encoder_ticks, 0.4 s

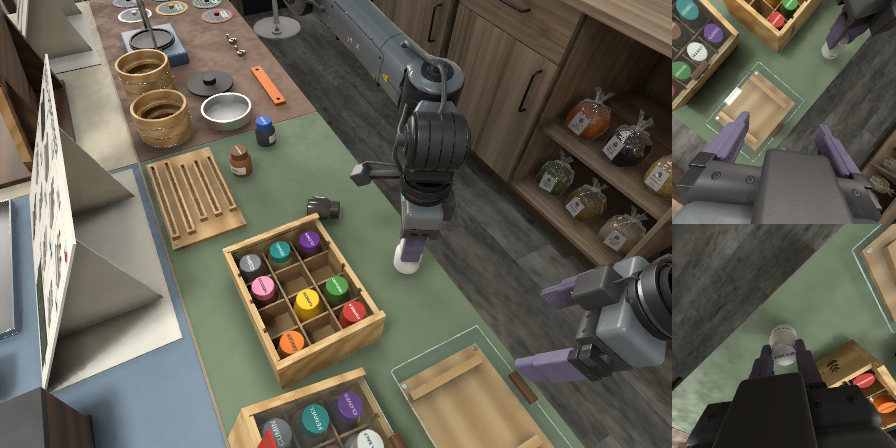R joints -2 -5 -53 81 37 -82 -88, 284 55 876, 0 0 -100, 97 25 0, 33. L joints 30 40 -42 79 -80 -16 1, 430 228 969, -11 -41 -91, -97 25 0, 94. Torso joints 652. Base. Camera 711 61 1415, -61 -19 -77, -31 95 1
2023,1990,1448,2965,2466,1118,1045,33,2393,2499,1576,2943,1134,1867,2064,94,652,0,0,2048

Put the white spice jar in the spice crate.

2061,2036,1384,3059,2500,1018,1068,29,2394,2499,1576,2943,1134,1867,2064,94,652,0,0,2048
